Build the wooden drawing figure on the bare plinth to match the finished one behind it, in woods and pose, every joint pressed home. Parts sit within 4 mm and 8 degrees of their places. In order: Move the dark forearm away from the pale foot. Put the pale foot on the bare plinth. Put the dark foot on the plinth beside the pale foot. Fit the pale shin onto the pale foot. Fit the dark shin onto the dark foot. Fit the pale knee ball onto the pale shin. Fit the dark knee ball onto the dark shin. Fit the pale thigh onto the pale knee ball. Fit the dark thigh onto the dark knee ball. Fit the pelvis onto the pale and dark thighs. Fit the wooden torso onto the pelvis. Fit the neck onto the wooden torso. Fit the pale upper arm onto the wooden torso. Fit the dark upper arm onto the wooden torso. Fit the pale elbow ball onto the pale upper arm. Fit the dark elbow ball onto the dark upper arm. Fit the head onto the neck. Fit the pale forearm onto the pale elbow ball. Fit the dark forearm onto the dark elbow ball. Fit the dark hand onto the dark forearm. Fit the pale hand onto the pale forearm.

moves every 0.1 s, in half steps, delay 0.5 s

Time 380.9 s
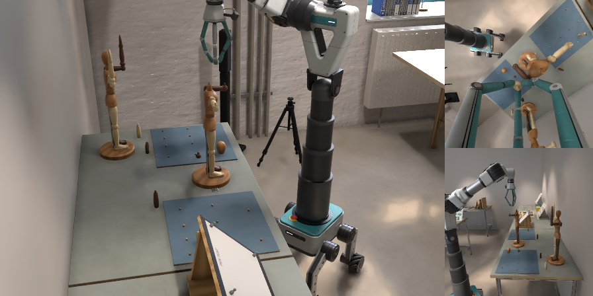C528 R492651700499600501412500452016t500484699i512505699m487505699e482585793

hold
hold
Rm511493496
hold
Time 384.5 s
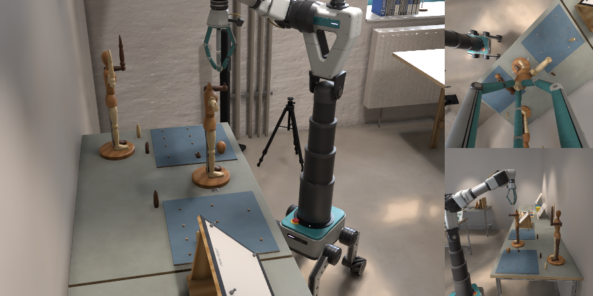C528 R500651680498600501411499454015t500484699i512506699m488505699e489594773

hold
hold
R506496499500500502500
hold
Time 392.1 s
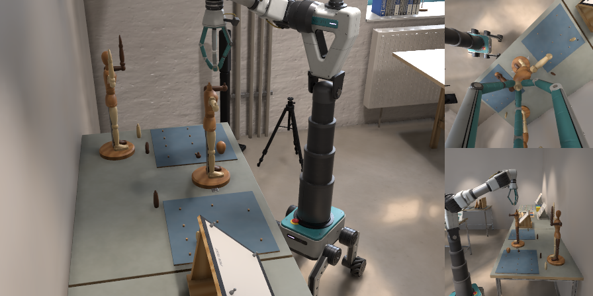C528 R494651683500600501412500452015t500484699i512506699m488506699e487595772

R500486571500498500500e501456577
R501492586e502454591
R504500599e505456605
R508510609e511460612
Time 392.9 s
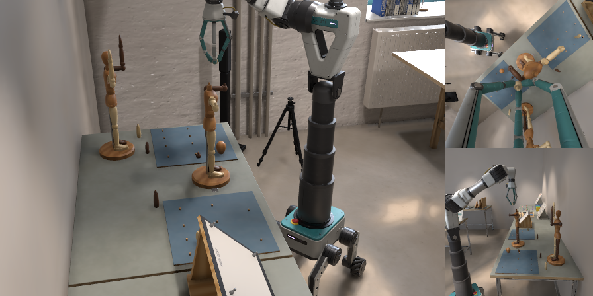C528 R494649697500600500413500451015t500484699i512506699m488506699e487586786

R540538596e522492596
R542538585e521496582
R541536571502502500500e518500568
R536530558e514502556
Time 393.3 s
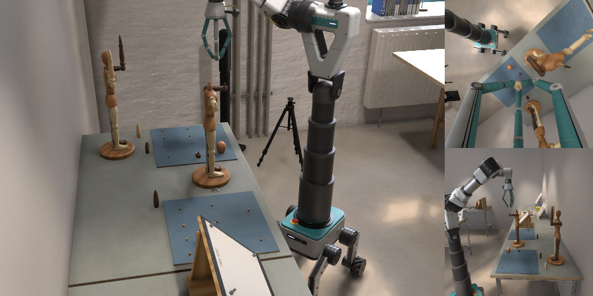C528 R496653719500600500413500451015t500484699i512506699m488506699e491578810

R531522543e511504543
R522514528e504506532
Re502506518
R507502505
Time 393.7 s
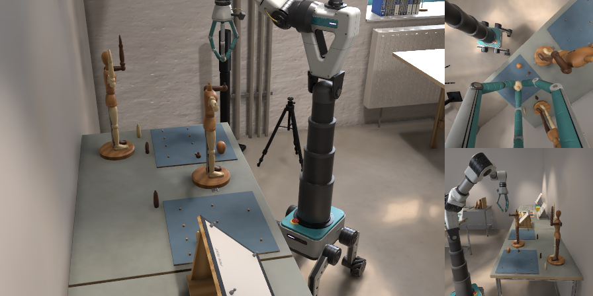C528 R503660734500600500412500452015t500484699i512506699m488506699e495576825

hold
hold
hold
hold
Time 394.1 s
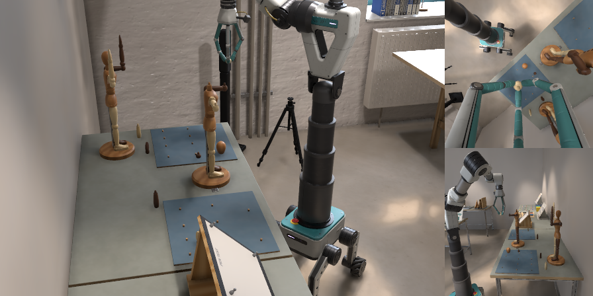C528 R506664740500600500412500453015t500484699i512506699m488506699e497576829

R493498507
R475502517498502500500
R450508535496502503500
R431518551
R417530564499502504500
R416542570
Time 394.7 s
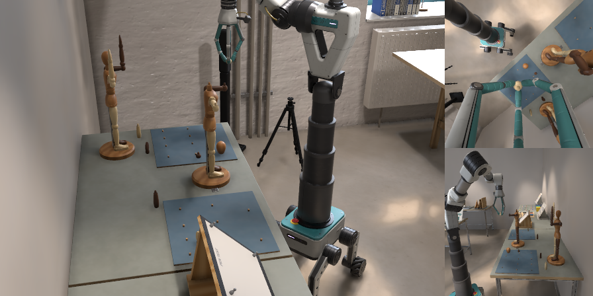C528 R506664740500600500412500453015t500484699i512506699m488506699e497576830

R423554571500500502500
R436562566502498500500t501512496i486489493
R450564555504496499500
R466556542504494499500e492596538
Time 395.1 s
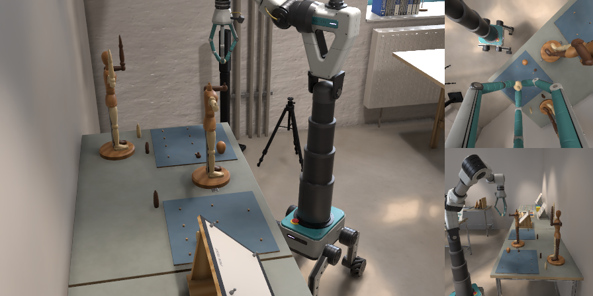C528 R499665745499600499412499453015t500484699i512506699m488506699e495583837

R481544528
R493526516
R499512506502498502500
hold
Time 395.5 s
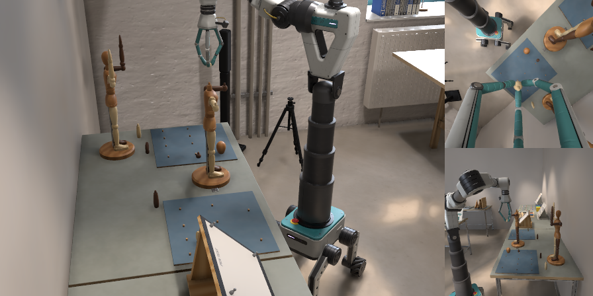C528 R485674757499600498411499454015t500484699i512506699m488506699e492602850

hold
hold
hold
hold
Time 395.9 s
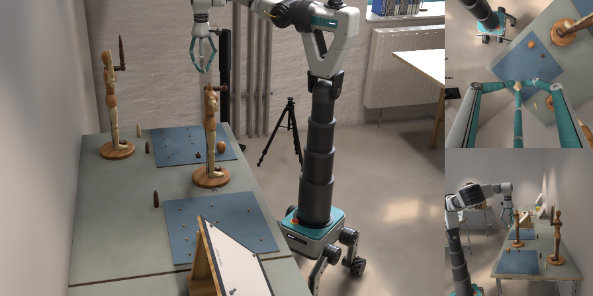C528 R480683764500600499413500451015t500484699i512505699m488505699e491615855

hold
R504496497
hold
R504496497
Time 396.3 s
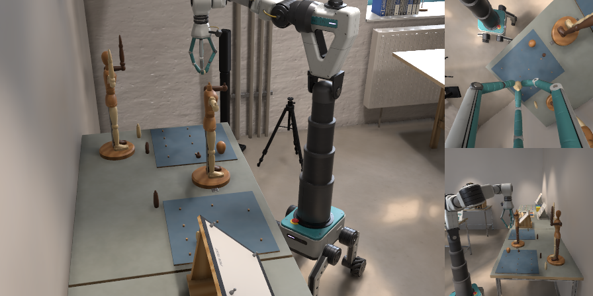C528 R480683764500600500413500451015t500484699i512505699m488505699e491614854

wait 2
R500520502
R497544507
R495568513
R491580516
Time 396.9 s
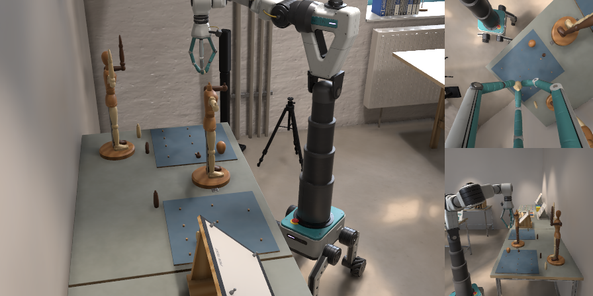C528 R480683764500600500413500451015t500484699i512505699m488505699e491613854

R491588516e507686513
R493590516e516668507
R493590518e527636511
R493590518e528586517
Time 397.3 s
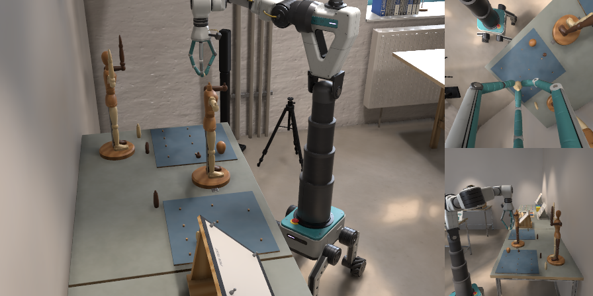C528 R479688765500600500413500451015t500484699i512505699m488505699e491617855

R491588518e527550523
R491588518e527540523
R491584514e524536518
R489578508e516528509
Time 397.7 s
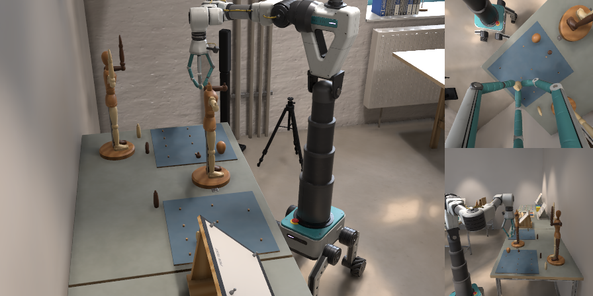C528 R477703768501600500413501451015t500484699i512505699m488505699e491643857

R490554492e499506496
R490526473e485502478
R489494455t501512497i487489494m512492494e479514466
R488476443e480542451
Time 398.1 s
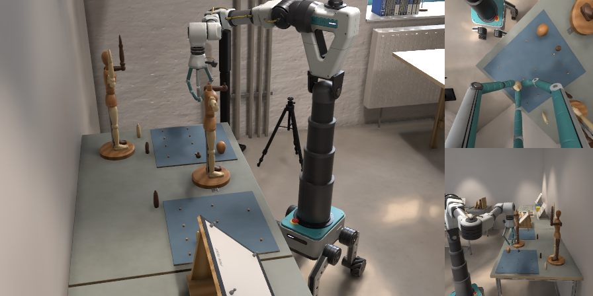C528 R475719771501600500413501451015t500484699i512505699m488505699e495654859

R489462435
R489454427e473546426
R490450422e466522423
R490446420e464504422
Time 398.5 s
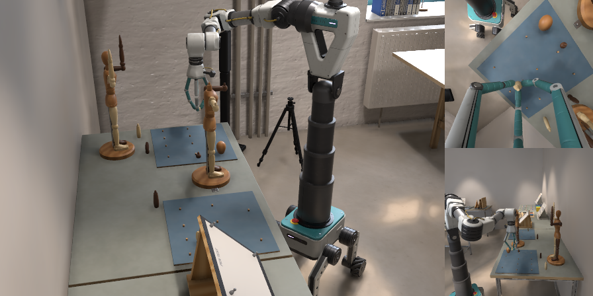C528 R472728768500600501413500451015t500484699i512505699m488505699e494656857

R488444421e464492422
R488444421e466486423
R489442425498500500500e467474427
R493438428e470468431
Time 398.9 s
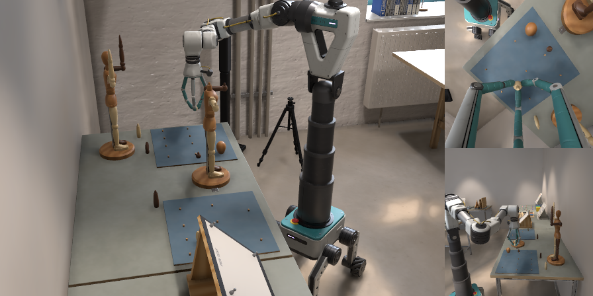C528 R470722758500600500413500451015t500483699i512505699m488505699e491664848

R501428443e473456446
R511418463t501513496i487489494m511492496e475438468
R519412484e480428490
R527408501e485426505
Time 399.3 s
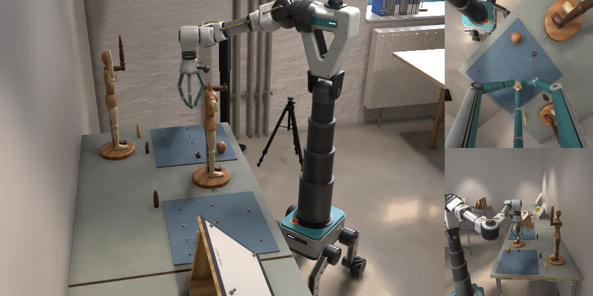C528 R467713744500600500413500451015t500483699i512505699m488505699e484665833

R528414509e490432510
R526428509e494444509
R520450506e496458511
R511472504
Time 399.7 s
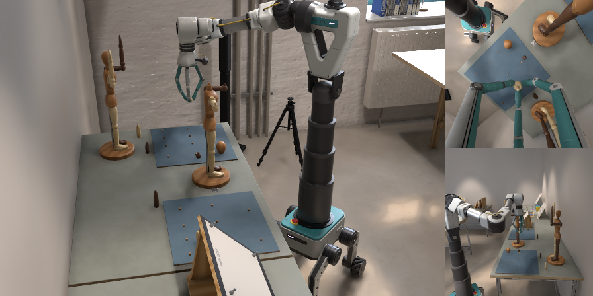C528 R467701735500600500413500451015t500483699i512505699m488505699e479658822

hold
R504494501
hold
hold
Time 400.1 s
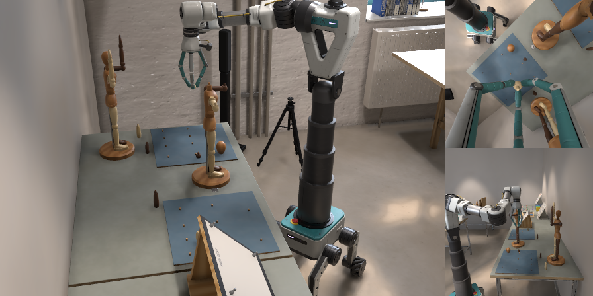C528 R471687736500600500413499451015t500483699i512505699m488505699e476644822

hold
hold
R504498501
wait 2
R504472499e498478502
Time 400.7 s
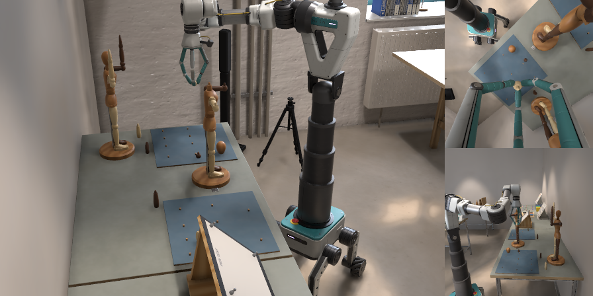C528 R472686736500600500413500451015t500483699i512505699m488505699e476643823

R504446491e496458489
R503422467500500502500e490440463
R504414438t501514496m510492496
R506420409
R510430388501498504500
R514442377
R518452370499498506500e515368411
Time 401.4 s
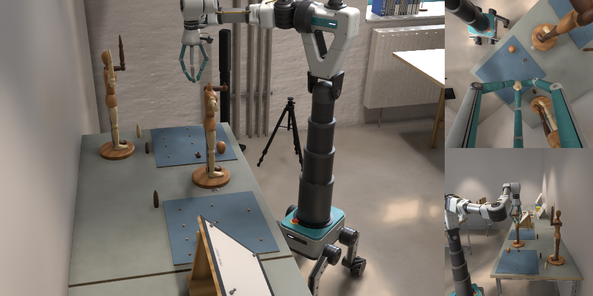C528 R472680736500600500413500451015t500483699i512505699m488505699e476640822

R524460369e524350420
R524462367497500507500e531366412
R527464364e537416390
R536476366497500507500
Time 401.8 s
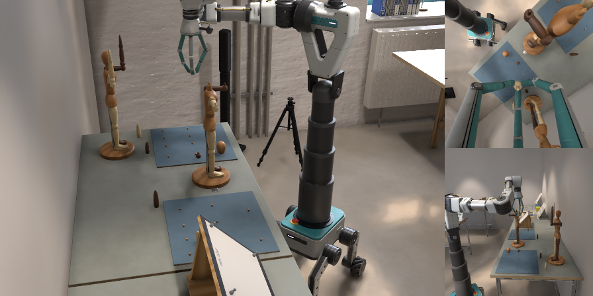C528 R472667720499600500413499450015t500484699i512505699m488505699e474633806

R542482367
R551486371497498505500
R558494374497498505500
R563502379
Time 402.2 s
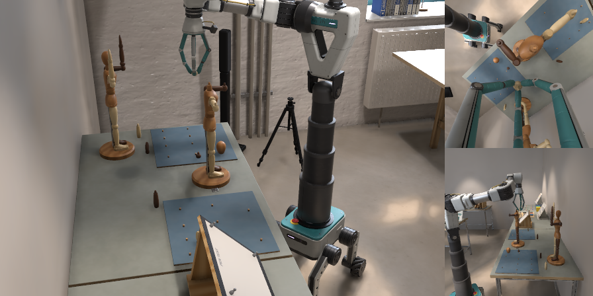C528 R475661697497600501414497449015t500484699i512505699m488505699e477614787

R567514390499498504500e565498397
R567524407499498504500
R553536438
R536544464
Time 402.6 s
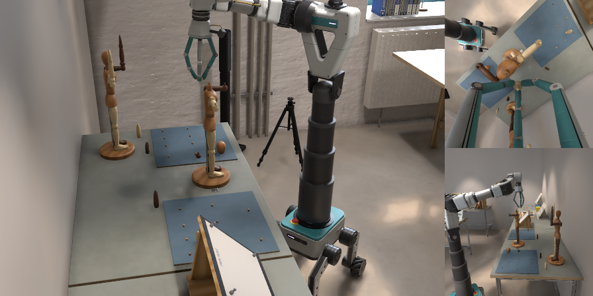C528 R481658674494600500414495449015t500484699i512505699m488505699e484609766

R516534487498500502500
hold
R504502501
R504498501498500500500
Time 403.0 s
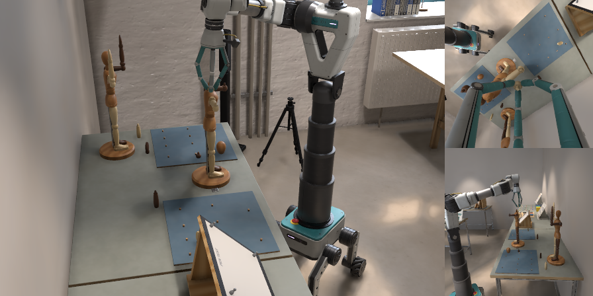C528 R492661655492600500415494448015t500484699i512505699m488505699e495608747

hold
hold
R504500501
R504504499502500498500
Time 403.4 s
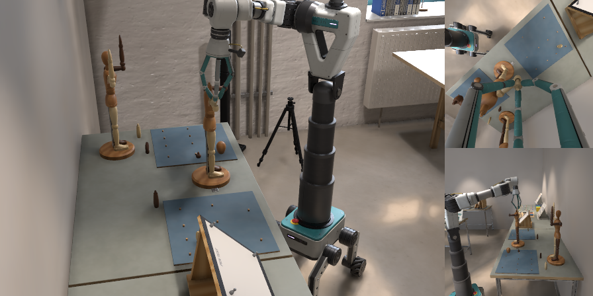C528 R494667652491600500415493448015t500484699i512505699m488505699e497611743

R504508497t501514495i488490495
R504510497
R504512499502500500500
R504512501
R504512501
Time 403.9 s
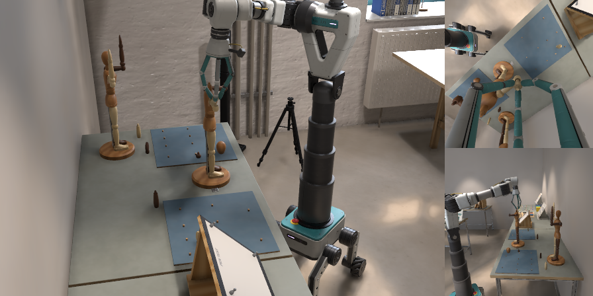C528 R494667652491600499415492448015t500484699i512505699m488505699e497611743

R504512501
R504512501
R504512501
R504516501
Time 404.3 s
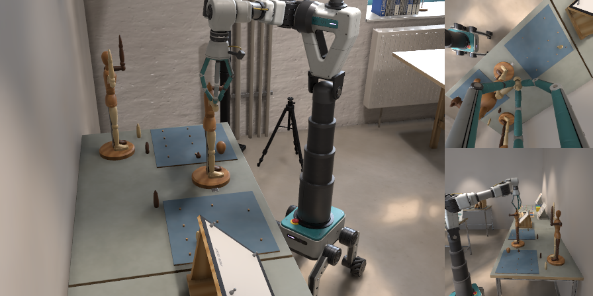C528 R494669652493600500415494448015t500484699i512505699m488505699e497612743

R504496499
R502494500
hold
hold
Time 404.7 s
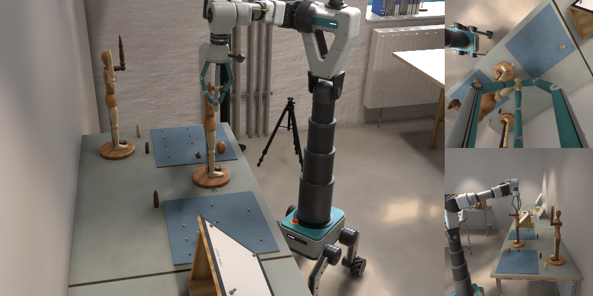C528 R494671652493600500415494448015t500484699i512506699m488506699e497614742

hold
hold
Rt500508498i493494497m506495498
Rt500501500i499499500m501500500
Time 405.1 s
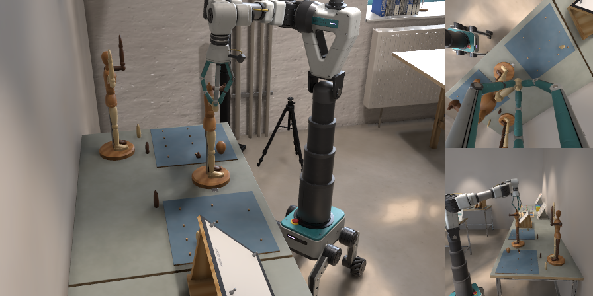C528 R494671652493600501415494448015t500484698i512506699m487506699e497614742

Rt500499500i501500500m499500500
Rt500499500i501501500m499501500
Rt500499500i502501500m498501500
Rt500498500i502501500m498501500
Rt500492500i508505500m493505500
Rt500492500
Rt500496500m495504500
Rt500501500
hold
Ri500501500
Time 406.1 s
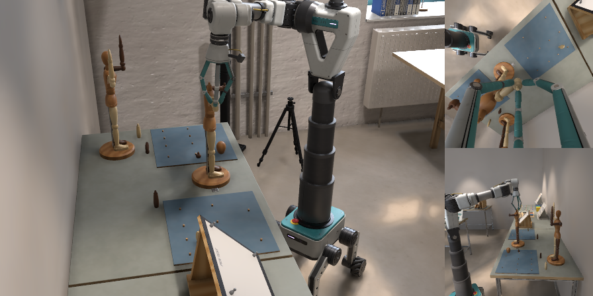C528 R494671652493600501415494448022t500481699i514507700m485507699e497614742

hold
hold
R504488501
R504466501
R498450502
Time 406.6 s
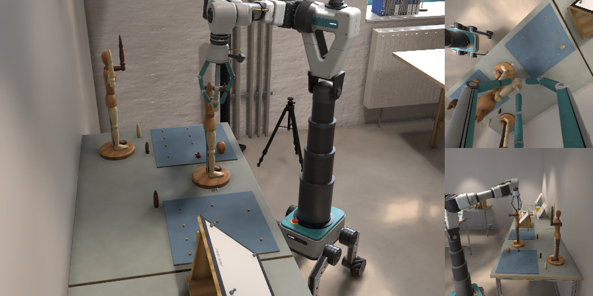C528 R494671652493600501415494448036t500476699i521512700m478512700e497614742

R486448509500498500500
R461462520500494500500
R432482536500490500500
R413502554500486498500e459506549
R404522571502484498500e450516563
R409536582502482498500e444522577
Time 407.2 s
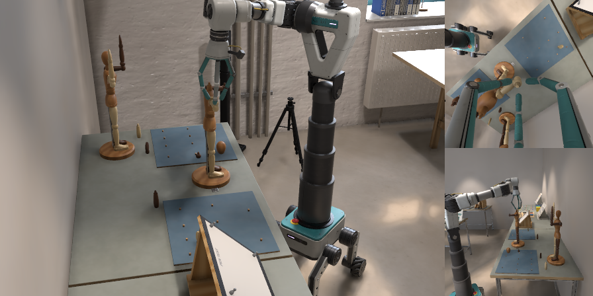C528 R494667652493600500415494448036t500476699i521512700m478512700e498612742

R418550590502482500500
R434560597502480500500
R449568600502480498500
R464574601502478498500
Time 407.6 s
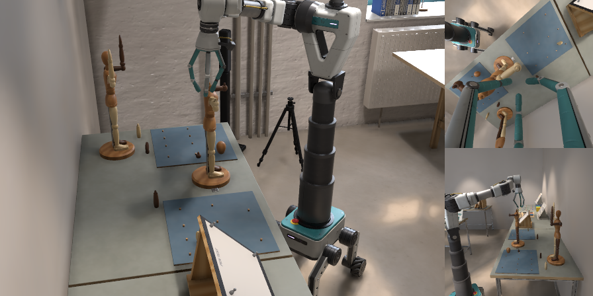C528 R484663657493600500418494444036t500476699i521513700m478512700e494611747

R478580602502478498500
R492586600502478498500
R502590598502478498500e473546606
R511594594502478498500e480544600
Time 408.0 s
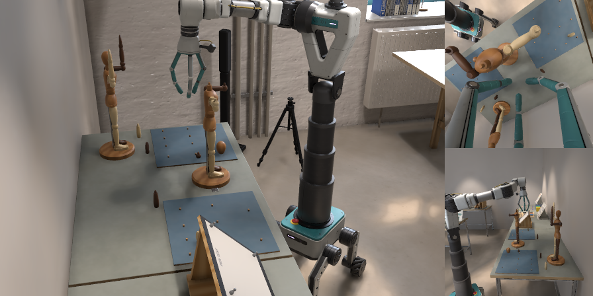C528 R469671672494600500424496435036t500476699i521513700m478512700e484615762

R520598590502478498500e486538593
R525602585502478498500
R530606578501478496500
R530608569501478496500
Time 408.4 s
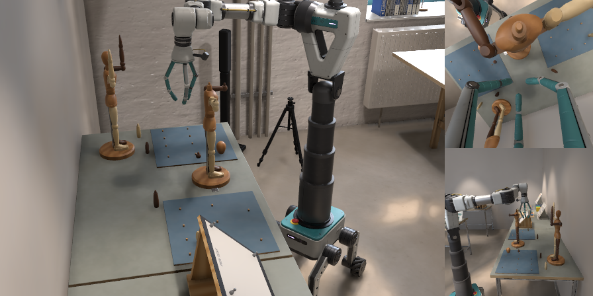C528 R464687692495600500435497424036t500476699i521513700m478512700e475626785

R533614561501478496500
R531618553500480498500
R530622545500480498500e505544536
R526624538500482498500e505540525
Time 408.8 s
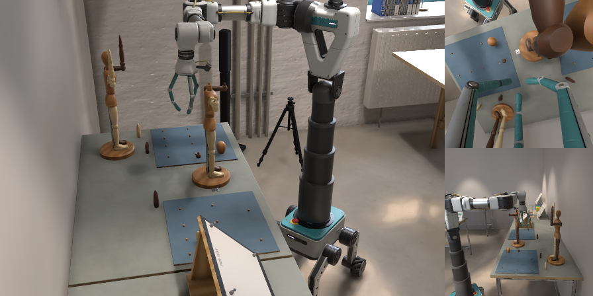C528 R467705707497600500445498416036t500476699i521513700m478512700e474633800

R522622528500482498500e505538513
R516610519500486498500
R510588510500488500500
R507562505
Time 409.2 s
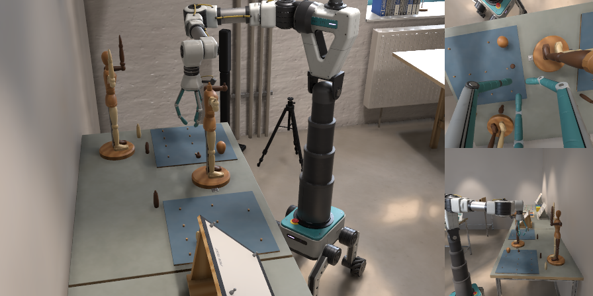C528 R472725717499600500456499410036t500476699i521513700m478512700e474641809

hold
hold
R502500502
hold
